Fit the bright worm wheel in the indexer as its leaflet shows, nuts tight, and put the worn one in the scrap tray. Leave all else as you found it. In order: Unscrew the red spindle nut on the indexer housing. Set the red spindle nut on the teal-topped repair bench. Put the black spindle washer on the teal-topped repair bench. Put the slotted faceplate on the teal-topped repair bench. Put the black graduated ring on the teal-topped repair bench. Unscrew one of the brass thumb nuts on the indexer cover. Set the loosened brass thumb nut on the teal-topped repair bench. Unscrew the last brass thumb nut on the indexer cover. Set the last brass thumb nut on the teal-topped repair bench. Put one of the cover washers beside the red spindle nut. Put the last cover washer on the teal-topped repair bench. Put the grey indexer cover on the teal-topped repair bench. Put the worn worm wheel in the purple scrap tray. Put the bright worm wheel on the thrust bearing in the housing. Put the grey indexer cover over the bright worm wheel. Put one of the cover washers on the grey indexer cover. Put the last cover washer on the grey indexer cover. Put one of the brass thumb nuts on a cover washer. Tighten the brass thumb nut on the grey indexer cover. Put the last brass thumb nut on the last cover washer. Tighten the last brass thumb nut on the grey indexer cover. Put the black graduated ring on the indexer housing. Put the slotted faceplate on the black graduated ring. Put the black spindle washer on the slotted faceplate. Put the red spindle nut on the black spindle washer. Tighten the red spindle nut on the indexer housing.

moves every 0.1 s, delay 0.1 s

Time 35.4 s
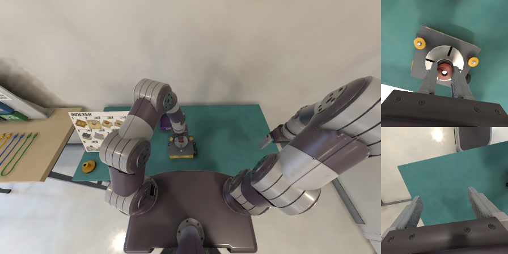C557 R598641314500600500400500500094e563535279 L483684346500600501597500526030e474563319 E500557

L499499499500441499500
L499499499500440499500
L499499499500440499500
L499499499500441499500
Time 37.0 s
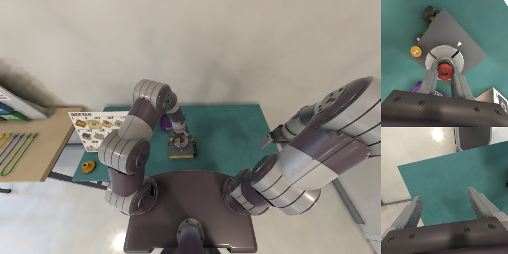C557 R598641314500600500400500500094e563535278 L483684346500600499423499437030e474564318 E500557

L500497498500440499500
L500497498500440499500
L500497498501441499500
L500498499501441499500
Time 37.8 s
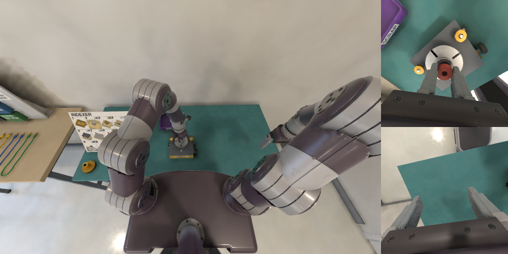C557 R598641314500600500400500500094e563535279 L483683346500600500569500427030e473563318 E500557

hold
L499497499
L499495499
L500492498
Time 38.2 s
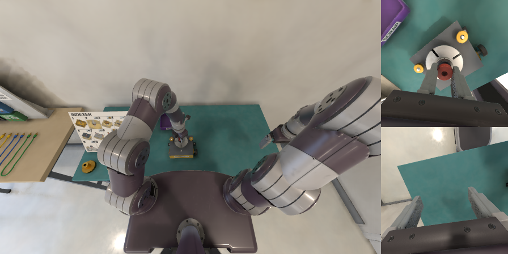C557 R598641314500600500400500500094e563535279 L483683346500600501570500429030e473563318 E500557

L499489498500503500500
L493486499500518500500
L485486500500535500500
L475492501500543500500
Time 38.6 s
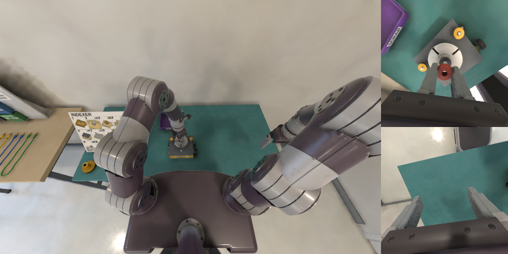C557 R598641314500600500400500500094e563535279 L481678346501600501556500417030e472559316 E500557

L465502502500544501500
L459511503500544501500
L457518502500544501500
L459523502500544501500
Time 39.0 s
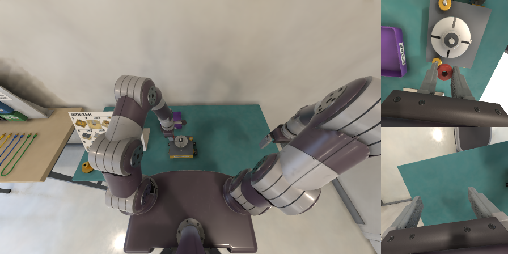C557 R598641314500600500400500500094e563535279 L467680347501600500493500400030e463559317 E500557

L461528501500544501500
L465533501501544501500
Re500501500 L470536501501544501500e481530521
L478535501501544501500
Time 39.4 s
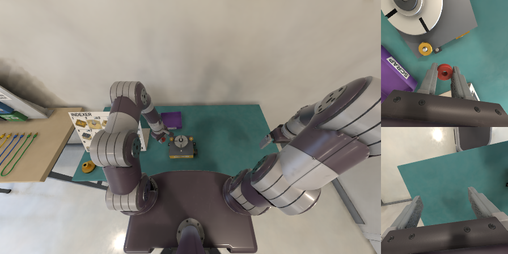C557 R598641314500600500400500500094e563535279 L451693348501600499433500425030e453568324 E500557

L486533500501544501500
L492527499501544501500
L496521499501541501500
L499517499500526500500
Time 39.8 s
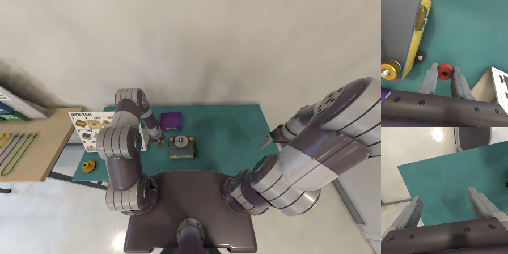C557 R598641314500600500400500500094e563535279 L446706348500600499402500481030e448580331 E500557

L500514499500509500500
L500511499
L500508499
L500505499
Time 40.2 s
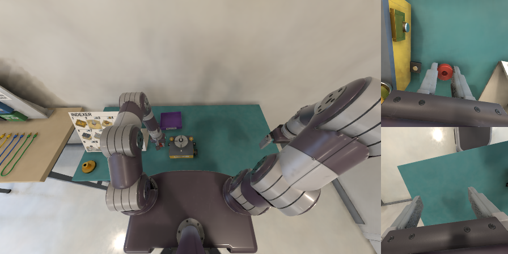C557 R598641314500600500400500500094e563535279 L446712348500600499400500496030e448587333 E500557

hold
hold
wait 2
L500499498500500500516
hold
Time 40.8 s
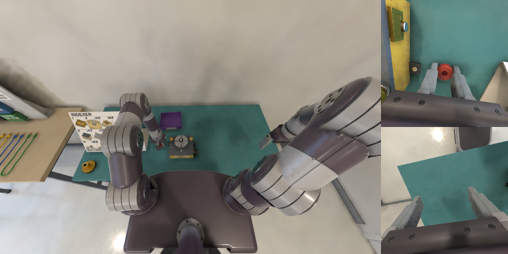C557 R598641314500600500400500500094e563535279 L446713349500600499400500496030e448588333 E500557

hold
hold
hold
L499497500
L499494500
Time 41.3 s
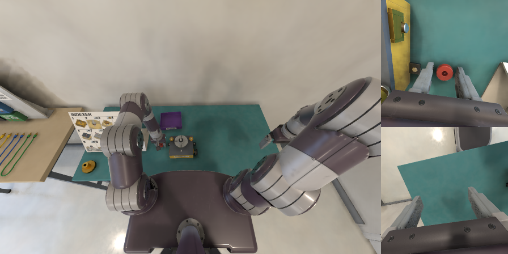C557 R598641314500600500400500500094e563535279 L446713348500600499400500496046e448588333 E500557

L500489499
L500485499
L501480499
L502476499500500500490
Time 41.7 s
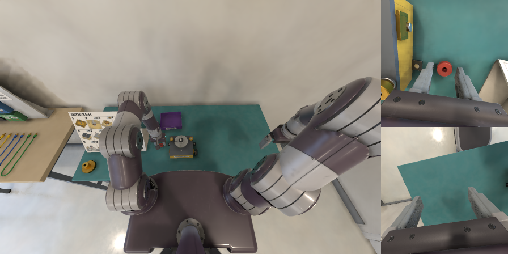C557 R598641314500600500400500500094e563535279 L446709348500600499400500496046e448584332 E500557

L505469499
L510463498
L518461498
L525462498
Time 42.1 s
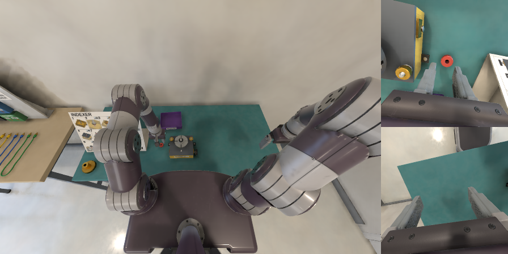C557 R598641314500600500400500500094e563535279 L449696348500600500400500496036e450572327 E500557

L532466497
L538472496
L543479496
L544486496
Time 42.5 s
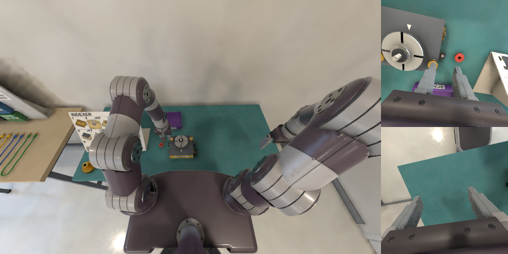C557 R598641314500600500400500500094e563535279 L462682348499600500400499496036e460560320 E500557

L541493496
L535500497
L526506497
L516510498
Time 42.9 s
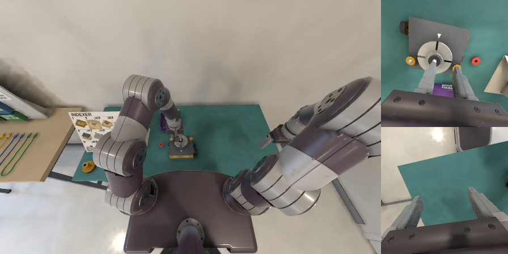C557 R598641314500600500400500500094e563535279 L477678347499600499400499496036e470559316 E500557

L508512498
L502512499
L499510499
L499508499
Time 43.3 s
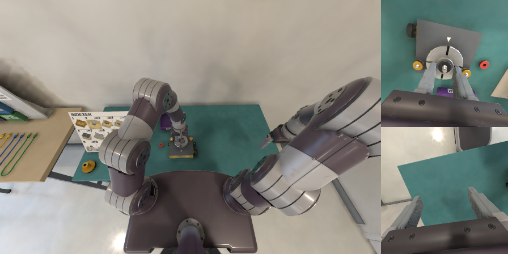C557 R598641314500600500400500500094e563535279 L483683346499600499400499496036e474563318 E500557

L499505499
L499503499
hold
hold
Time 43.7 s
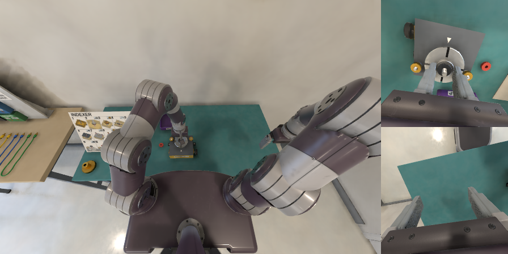C557 R598641314500600500400500500094e563535279 L483686346499600499400499496036e474565320 E500557

hold
L500500499
L500501499
L499502499
L499502499
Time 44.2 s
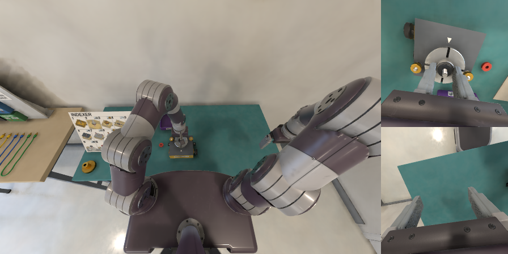C557 R598641314500600500400500500094e563535279 L483687346499600499400499496036e474565320 E500557

L499502499
L499502499
L499499499
hold
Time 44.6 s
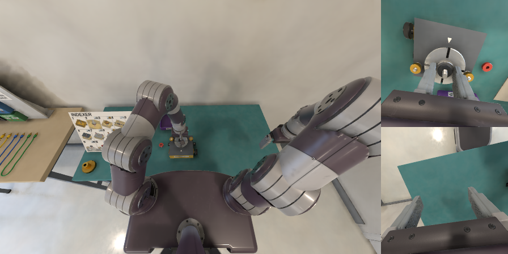C557 R598641314500600500400500500094e563535279 L483687346500600499400500496036e474566320 E500557

hold
hold
hold
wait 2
L499499499500500499488
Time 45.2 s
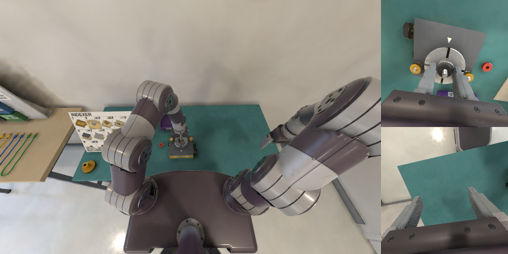C557 R598641314500600500400500500094e563535279 L483687346499600499400499496036e474566320 E500557

hold
hold
hold
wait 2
L499495499
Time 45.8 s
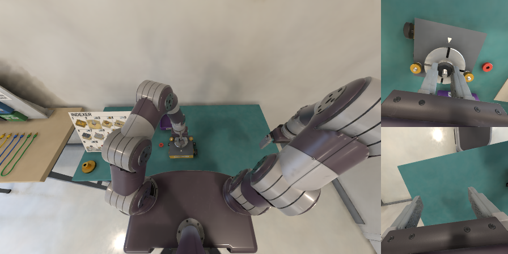C557 R598641314500600500400500500094e563535279 L483687346500600499400500496029e474566320 E500557

L499490499
L499485498
L497481498
L486482495
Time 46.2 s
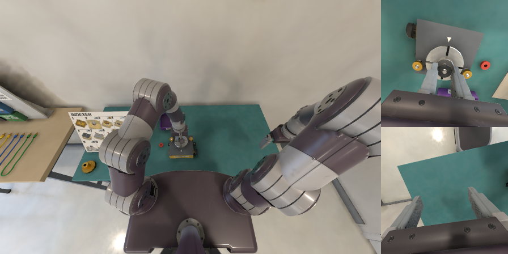C557 R598641314500600500400500500094e563535279 L483683346500600499400500496029e473563318 E500557

L472486492
L459493488
L450499485500500501500
L446503483
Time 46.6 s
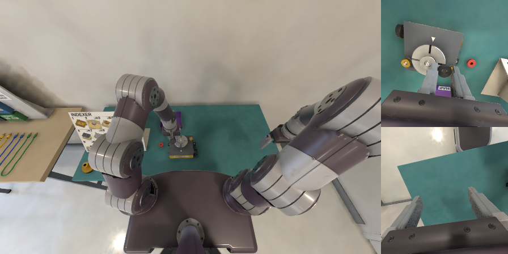C557 R598641314500600500400500500094e563535279 L470678342501600499400501496029e466557315 E500557

L445506483
L445508484
L446509484
L445510484
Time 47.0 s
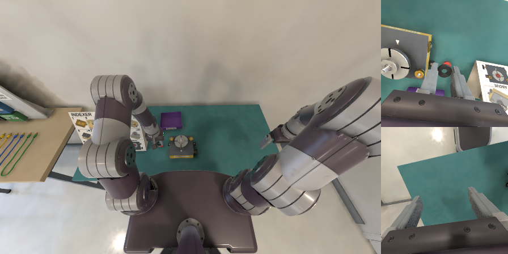C557 R598641314500600500400500500094e563535279 L447681336501600500400501497029e451557315 E500557

L446512483
L446514483
L447515483
L447517484
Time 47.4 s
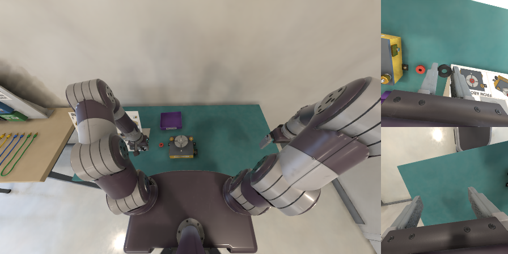C557 R598641314500600500400500500094e563535279 L425686329501600500400501497029e434560314 E500557

L449519484
L450522484
L453525485
L461528487
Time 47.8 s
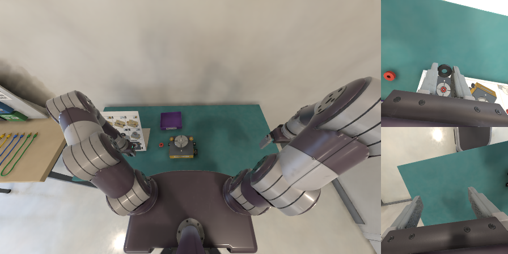C557 R598641314500600500400500500094e563535279 L404695323502600500400502497029e416568311 E500557

L470528489
L481525493500500502500
L490522496
L496518498
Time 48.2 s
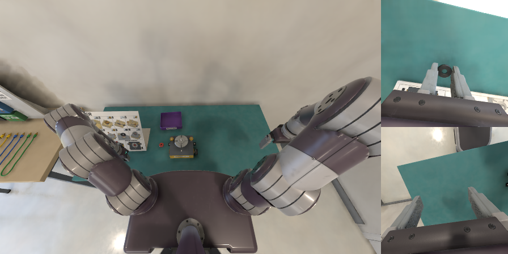C557 R598641314500600500400500500094e564535279 L393707319501600499400501497029e405580309 E500557

L499514499
L501511499
L501508499
L500505500
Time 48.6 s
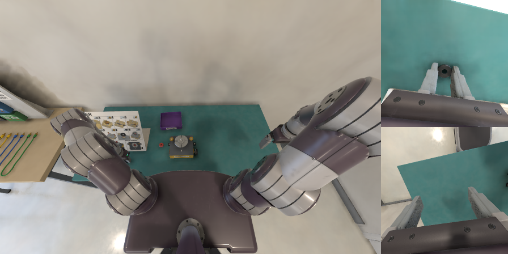C557 R598641314500600500400500500094e563535279 L393713319500600499400500497029e403587310 E500557

L500503500
hold
hold
hold
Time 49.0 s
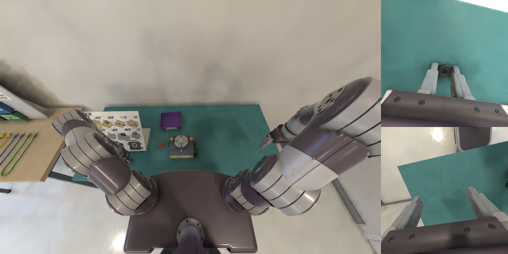C557 R598641314500600500400500500094e563535279 L392714319500600500400500497029e402588311 E500557

L500500499
L500499499500500500515
hold
hold
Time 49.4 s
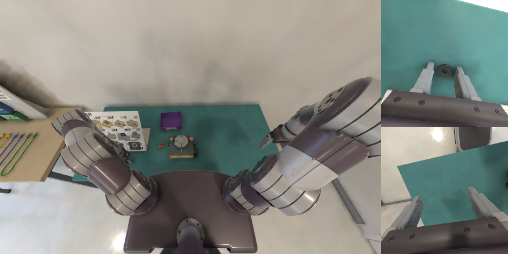C557 R598641314500600500400500500094e563535279 L392713319500600499400500497044e403588310 E500557

hold
hold
L501498500
L501496500
L500494499
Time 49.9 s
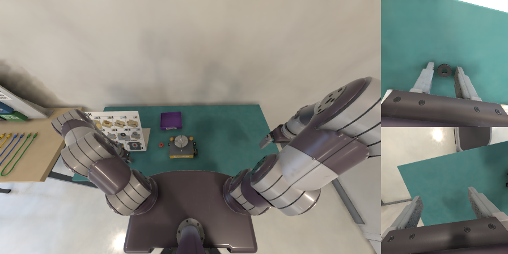C557 R598641314500600500400500500094e563535279 L393713319500600499400500497044e403588311 E500557

L500492499
L502486500
L506481501500500500510
L513476503
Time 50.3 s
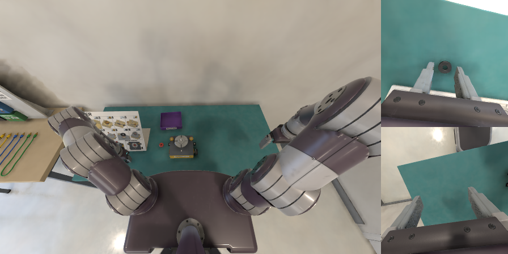C557 R598641314500600500400500500094e563535279 L393709319500600500400500497050e404584310 E500557

L522472505
L532471508
L540472511
L544475512
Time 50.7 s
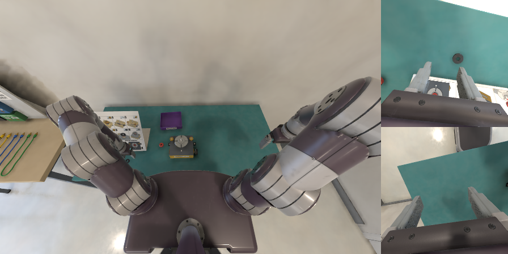C557 R598641314501600500400501500094e563535279 L404697322499600500400499497054e412573311 E500557

L546479512
L547482513
L548483513
L549484513
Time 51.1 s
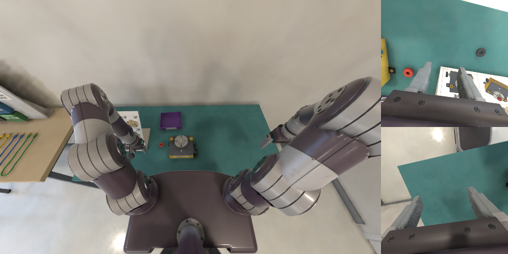C557 R598641314501600500400501500094e563535279 L423688328499600499400499497054e428564314 E500557

L549486513
L550487514
L550489513500500498500
L550490513
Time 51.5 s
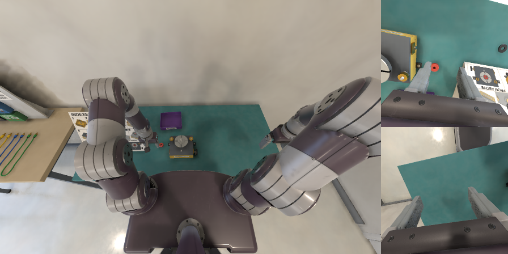C557 R598641314501600500400501500094e563535279 L443682334498600499400498497054e445559315 E500557

L550491513
L551492514
L550494514
L547497512
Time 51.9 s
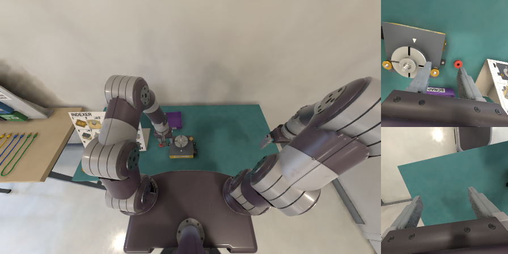C557 R598641314500600500400500500094e563535279 L464679341499600499400499496054e460557315 E500557

L544499512
L536504509
L526509506
L514515503
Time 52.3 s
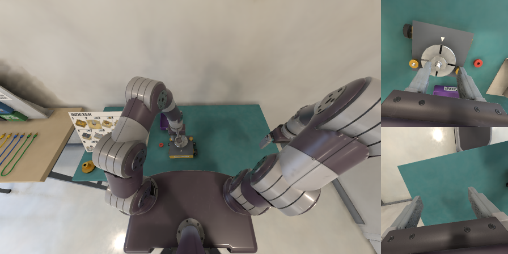C557 R598641314500600500400500500094e563535279 L481680345499600499400499496054e471559316 E500557

L504519501
L500518500
L499514499
L499509499
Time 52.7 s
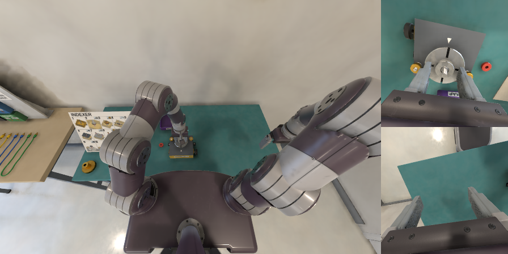C557 R598641314500600500400500500094e563535279 L483687346500600499400500497054e474566319 E500557

L499505499
hold
L499500499
L499500499500500500478
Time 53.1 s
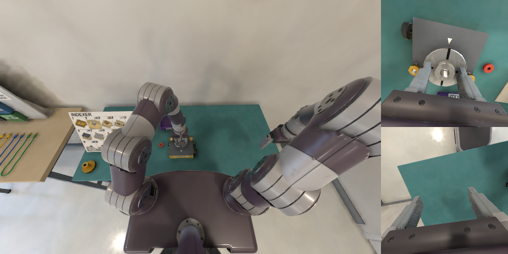C557 R598641314500600500400500500094e563535279 L483689346500600499400500497054e474568320 E500557

hold
hold
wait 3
L499496499
L499491499
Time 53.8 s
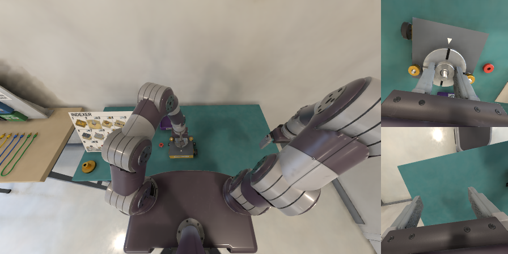C557 R598641314500600500400500500094e563535279 L483689346500600499400500497040e474568321 E500557

L500484499
L500479499
L499471498
L497467498
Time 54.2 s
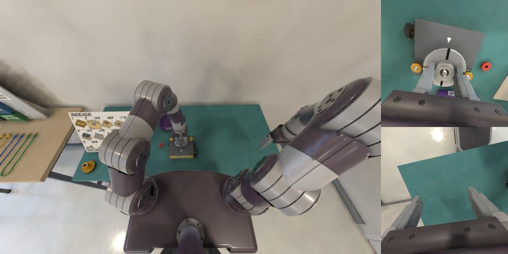C557 R598641314500600500400500500094e563535278 L483685346500600499400500497040e474564318 E500557

L483474495
L466484492
L454492490
L447496488
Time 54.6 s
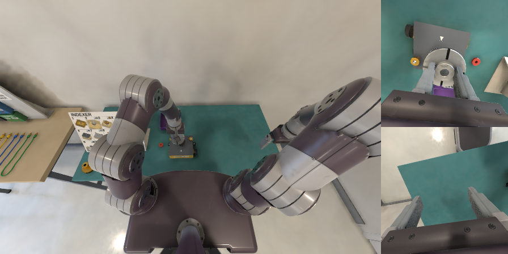C557 R598641314500600500400500500094e562535279 L476674344500600499400500497040e467556313 E500557

L446500487
L446501486
L446503486
L446504487
